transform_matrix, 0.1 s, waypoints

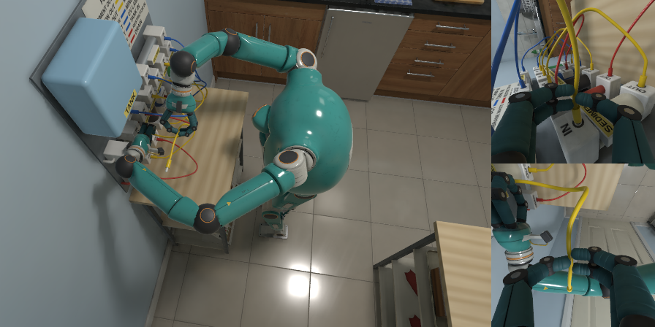R 406 207 1264, 10 44 -89, -98 -9 -16, 0, tips 0 -12 129, 12 5 131, -12 5 131. L 555 140 1148, 7 -88 -47, 16 48 -86, 0, tips 0 11 130, 12 -6 131, -12 -6 131. Base. Camera 105 743 2109, 7 -48 -88, -99 -15 0
right matrix: 0.151 -0.984 0.100 0.406 -0.893 -0.092 0.441 0.207 -0.425 -0.155 -0.892 1.264; gripper: 0.000; thumb: 0.000 -0.012 0.129; index: 0.012 0.005 0.131; middle: -0.012 0.005 0.131
left matrix: -0.984 0.162 0.074 0.555 0.012 0.476 -0.879 0.140 -0.177 -0.864 -0.471 1.148; gripper: 0.000; thumb: 0.000 0.011 0.130; index: 0.012 -0.006 0.131; middle: -0.012 -0.006 0.131
base: 0.000 0.000 0.000

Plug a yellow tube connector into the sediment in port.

right matrix: 0.151 -0.984 0.098 0.408 -0.892 -0.092 0.442 0.207 -0.426 -0.154 -0.891 1.264; thumb: 0.000 -0.005 0.125; index: 0.012 0.001 0.128; middle: -0.012 0.000 0.127
left matrix: -0.984 0.158 0.078 0.563 0.007 0.477 -0.879 0.141 -0.176 -0.865 -0.470 1.147; thumb: 0.000 0.005 0.126; index: 0.012 0.000 0.128; middle: -0.012 -0.001 0.128
